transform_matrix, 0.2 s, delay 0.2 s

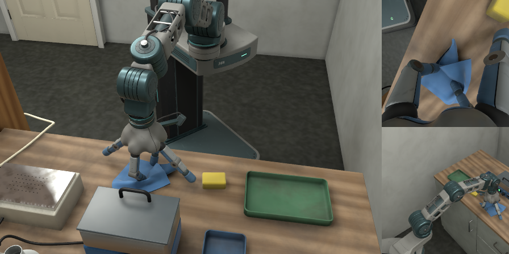R 502 -510 819, 0 0 -100, 55 -84 0, 42, tips 0 -30 157, 124 0 138, 0 30 157, -124 0 138. Camera 1119 -778 1508, -64 42 -64, 56 83 -1
matrix: 0.838 0.546 -0.002 0.502 0.546 -0.838 0.000 -0.510 -0.002 -0.001 -1.000 0.819; gripper: 0.042; thumb: 0.000 -0.030 0.157; index: 0.124 0.000 0.138; middle: 0.000 0.030 0.157; ring: -0.124 0.000 0.138

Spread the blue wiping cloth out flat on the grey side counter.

matrix: 0.838 0.546 -0.003 0.502 0.546 -0.838 0.000 -0.510 -0.002 -0.001 -1.000 0.819; gripper: 0.037; thumb: 0.000 -0.025 0.158; middle: 0.000 0.026 0.158; ring: -0.125 0.000 0.138
